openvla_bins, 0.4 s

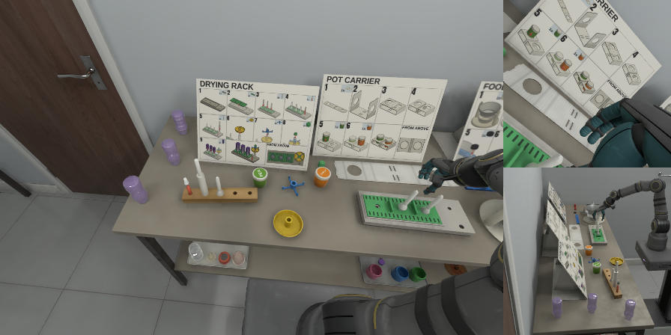R 476 43 633, 1 64 77, 25 -75 62, 40, tips 13 13 105, 17 65 106, 3 66 105. Base. Head 5 50. Camera 679, 0 -64 -77

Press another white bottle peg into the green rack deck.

128 133 135 127 129 129 125 128 128 128 128 128 128 128 128 128 128 128 128 128 128
